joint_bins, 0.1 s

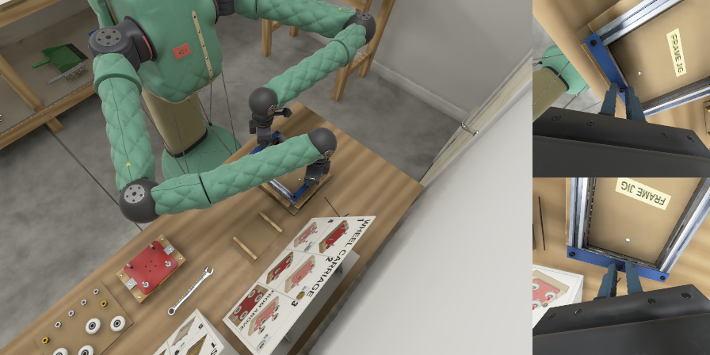R joints 84 32 -82 98 85 -95 -144, 797 -67 70, 0 0 -100, -50 87 0, 16. L joints 89 25 -89 120 -91 91 144, 577 -65 70, 0 0 -100, 75 -66 0, 16. Torso joints 594. Base. Camera 1018 -549 974, -32 37 -87, 74 67 2

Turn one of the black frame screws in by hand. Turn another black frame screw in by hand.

128 128 128 128 128 128 126 38 128 128 128 128 128 128 130 38 128 128 128 128
